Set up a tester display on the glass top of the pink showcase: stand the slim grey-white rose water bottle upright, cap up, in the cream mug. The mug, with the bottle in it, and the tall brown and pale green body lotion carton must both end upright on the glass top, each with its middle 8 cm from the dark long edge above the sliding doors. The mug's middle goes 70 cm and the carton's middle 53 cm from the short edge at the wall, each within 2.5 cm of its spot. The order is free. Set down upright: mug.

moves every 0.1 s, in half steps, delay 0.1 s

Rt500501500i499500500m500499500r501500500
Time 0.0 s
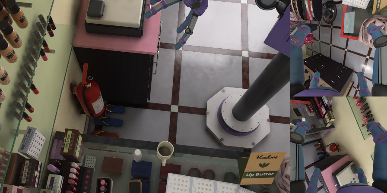C568 R526735421430565469460502592195t500390679i609500679m500609679r391500679 L718766287485582444430531564195t500610679i610500679m500390679r390500679

R492512486499494494500t500503501i496500501m500496501r504500501
R478528466497486483500t500506502i491500503m500491503r509500503
R466548446494480473500t500504501i495500502m500495502r505500502
R460560431489476465500t500510503i484500504m500484504r516500504
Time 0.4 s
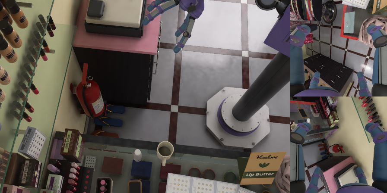C568 R522741414441571462453508588188t500395680i603500681m500603681r397500681 L718766287485582444430531564195t500610679i610500679m500390679r390500679

R464560426483476463500t500501499i501500498m500501498r499500498
R468556428480478465500t500500498i502500497m500502497r498500497
R474550432477480467500t500499499i503500499m500503499r497500499
R475550433475482468500t500500498i502500498m500502498r498500498
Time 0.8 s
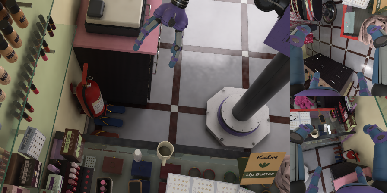C568 R517753399467576445445532577184t500398680i601500680m500601680r399500680 L718766287485582444430531564195t500610679i610500679m500390679r390500679

R475554433472484468500t500507501i491500502m500491502r509500502
R479552436470486471500t500503499i499500499m500499499r501500499
R481552439468490472500t500503500
R484554444469492474500t500507501i492500501m500492501r508500501
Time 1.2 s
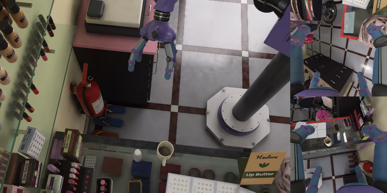C568 R513764386489568428448558563176t500402679i598500680m500598680r402500680 L718766287485582444430531564195t500610679i610500679m500390679r390500679

R487552450469496479500t500502500i499500499m500499499r501500499
R489550453471498482500t500505501i492500501m500492501r508500501
R491548457471500482500t500497498i504500498m500504498r496500498
R492546463472504484500t500502500i496500500m500496500r504500500
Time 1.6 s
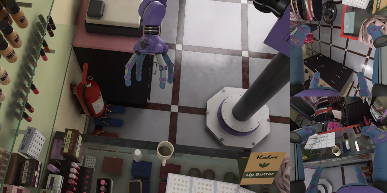C568 R512774376499553415456576548167t500407680i593500680m500593680r407500680 L718766287485582444430531564195t500610679i610500679m500390679r390500679

R493546467470506485500t500498499i503500499m500503499r497500499
R494544469471508486500t500503500i496500500m500496500r504500500
R498538473475508489500t500511501i486500501m500486501r514500501
R501532478481510490500t500502500i499500500m500499500r501500500
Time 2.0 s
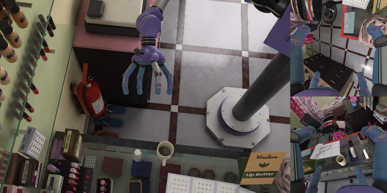C568 R511783369500535406466588533161t500409679i590500680m500590680r410500680 L718766287485582444430531564195t500610679i610500679m500390679r390500679

R500530484483510491500t500509501i490500501m500490501r510500501
R502528487483510491500t500498499i504500499m500504499r496500499
R505522488483510491500i497500499m500497499r503500499
R504520491486510492500i505500499m500505499r495500499
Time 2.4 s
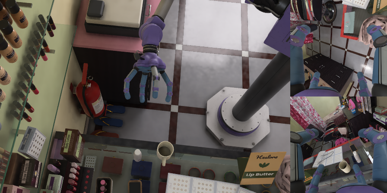C568 R511788366495524403475594524154t500412679i586500680m500586680r414500680 L718766287485582444430531564195t500610679i610500679m500390679r390500679

R503518494490510494500
R502520496490510494500
R504518495490510494500
R507518496492510493500
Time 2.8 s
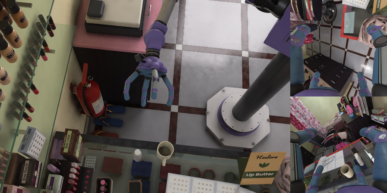C568 R511792365489516402481596518158t500411679i589500679m500589679r411500679 L718766287485582444430531564195t500610679i610500679m500390679r390500679

R504516495492512493500t500502500i499500500m500499500r501500500
R509526492486518487500t500505500i497500500m500497500r503500500
R516542491482530480500t500502500i500500499m500500499r500500499
R518548492483534478500t500503500i496500500m500496500r504500500
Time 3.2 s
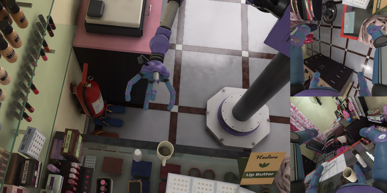C568 R513797363477509403492599511153t500414679i588500679m500587679r413500679 L718766287485582444430531564195t500610679i610500679m500390679r390500679

R518540492488530479500i496500500m500496500r504500500
R516536491495524480500t500510501i484500501m500484501r516500501
R516538491500524479500t500501500i496500500m500496500r504500500
R519544489505526476500t500508500i486500500m500486500r514500500
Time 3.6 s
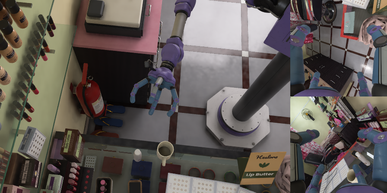C568 R515805362459508409508600506137t500420679i578500680m500578680r422500680 L718766287485582444430531564195t500610679i610500679m500390679r390500679

R520546486507528473500t500499499i503500499m500503499r497500499
R522548483514526471500t500497500i500500499m500500499r500500499
R522550478518520471500t500498500i505500500m500505500r495500500
R523548473522514471500m500503500r497500500
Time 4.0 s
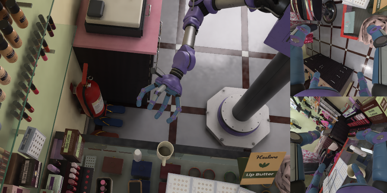C568 R519816359447525419529595510140t500418679i578500679m500578679r422500679 L718766287485582444430531564195t500610679i610500679m500390679r390500679

R521550469526512469500i502500500
R523550464529508470500
R524552458530504469500
R524556454533500465500
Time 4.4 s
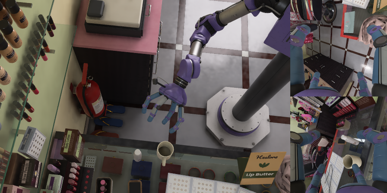C568 R524827352451551429550583525140t500420679i580500679m500580679r420500679 L718766287486582444430531564195t500610679i610500679m500390679r390500679

R522562450536500463500
R521568449538500462500
R521570449540498461500
R522564455539498464500
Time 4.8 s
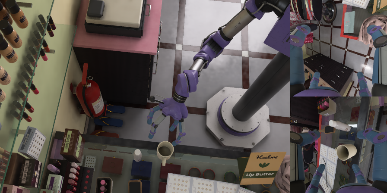C568 R529842342470578445569558544140t500420679i580500679m500580679r420500679 L718766287486582444430531564195t500610679i610500679m500390679r390500679

R525552463537498467500
R524538470532498475500
R520526479524498482500
R514514488515498489500
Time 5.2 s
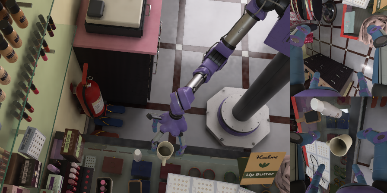C568 R535852336488592463577532555140t500420679i580500679m500580679r420500679 L718766287486582444430531564195t500610679i610500679m500390679r390500679

hold
R500500500
hold
hold
hold
